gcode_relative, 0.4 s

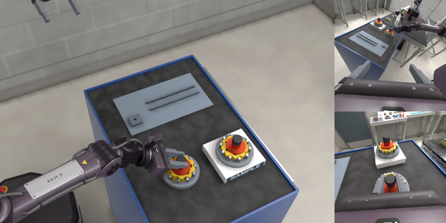R 634 -392 74, 83 -5 -55, -6 -100 0, 29. L 411 161 269, 24 -81 -54, -87 -43 26, 110. Base. Camera 375 -960 1055, 22 60 -77, 94 -34 1

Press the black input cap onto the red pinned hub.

T1 G91 G1 X-0.9 Y-0.3 Z0.8 A0.0 B0.0 C0.0 S17.0
T2 G91 G1 X-0.5 Y-0.3 Z0.4
